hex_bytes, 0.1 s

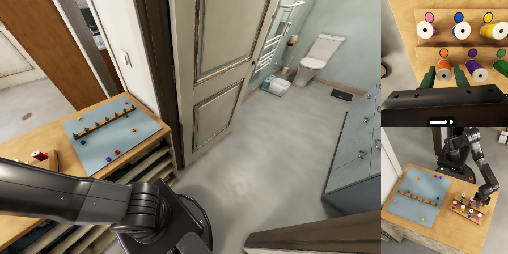R -765 489 125, 0 100 0, 74 0 67, 41. Base. Head -45 48. Camera 576, 0 74 67, 100 0 0

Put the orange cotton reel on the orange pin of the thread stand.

800800800800800800990800800800800800
